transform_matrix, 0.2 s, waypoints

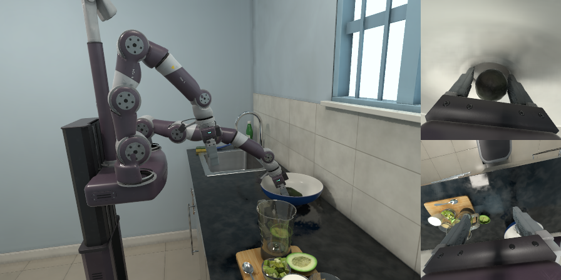R 332 -123 1221, 14 0 -99, 0 100 0, 94. L 705 65 934, 39 -10 -91, 24 97 0, 72. Camera 213 -1038 1513, 12 96 -24, 99 -14 -6
right matrix: -0.990 -0.003 0.137 0.332 -0.003 1.000 0.004 -0.123 -0.137 0.003 -0.990 1.221; gripper: 0.094
left matrix: -0.887 0.243 0.393 0.705 0.221 0.970 -0.100 0.065 -0.406 -0.002 -0.914 0.934; gripper: 0.072

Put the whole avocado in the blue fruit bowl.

right matrix: -0.992 -0.002 0.123 0.332 -0.002 1.000 0.001 -0.123 -0.123 0.001 -0.992 1.221
left matrix: -0.887 0.253 0.386 0.705 0.232 0.967 -0.102 0.065 -0.400 -0.001 -0.917 0.933
